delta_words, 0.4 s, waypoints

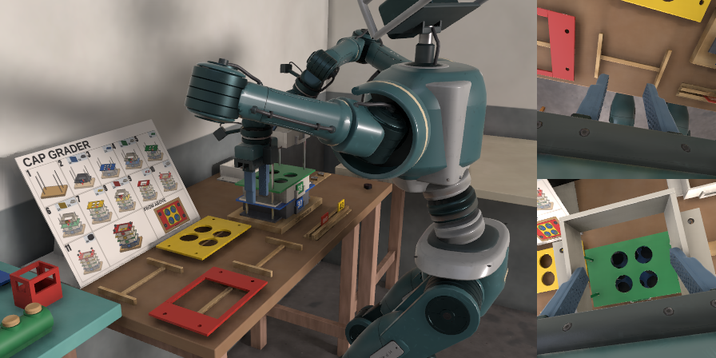R 27 339 1417, -50 82 28, 50 0 87, 103. L -27 422 1137, 0 100 0, 50 0 87, 45. Base. Camera 584, 0 32 95, 100 0 0

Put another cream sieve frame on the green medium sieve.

R down 4 tipaway 0 open 5
